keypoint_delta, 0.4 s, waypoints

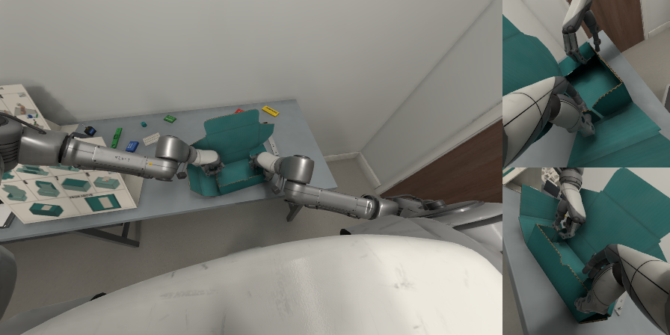R 35 616 365, -12 98 15, -68 -19 71, 52, tips 13 16 134, 25 85 135, 6 84 135, -9 81 129. L -158 642 378, 0 100 0, -91 0 -41, 0, tips 19 -44 121, 20 -58 122, 7 -48 68, -11 -46 60. Base. Head -13 58. Camera 683, 0 85 53, 100 0 0

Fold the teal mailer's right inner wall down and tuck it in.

R515506517540494480496514460t499496500i500505500m500506500r499510502 L499505501496501498504501502t501481491i504518489m500500500r500501501 B500500499
